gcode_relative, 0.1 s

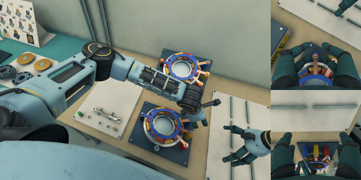R 351 -291 987, 0 26 -97, -100 1 0, 112, tips 19 -66 132, 19 66 131, -19 66 131, -19 -66 131. L 418 -152 989, 22 -42 -88, -88 -47 0, 28, tips 18 22 131, 19 -22 131, -19 -22 131, -19 22 131. Base. Camera 119 24 1530, 51 21 -83, 38 -93 0

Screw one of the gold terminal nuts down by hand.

T2 G91 G1 X0.9 Y-0.2 Z-0.1 A2.1 B1.5 C2.2 S27.9
